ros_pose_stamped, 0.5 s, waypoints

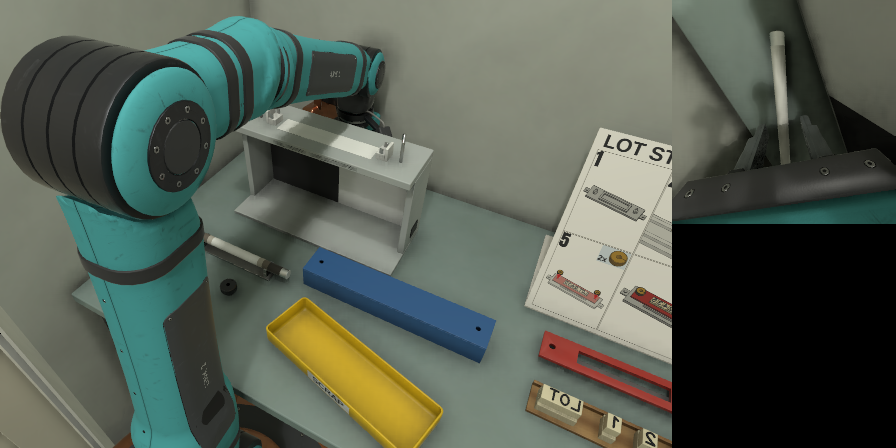R 638 -35 32, 0 0 -100, -94 35 0, 45. Camera -112 -262 627, 68 24 -69, 34 -94 2
pose: {position: {x: 0.6378, y: -0.0351, z: 0.0318}, orientation: {x: 0.571, y: -0.821, z: 0.002, w: 0.001}}
gripper: {position: 0.0451}

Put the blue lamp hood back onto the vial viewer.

pose: {position: {x: 0.6375, y: -0.0342, z: 0.0149}, orientation: {x: 0.571, y: -0.821, z: 0.002, w: 0.001}}
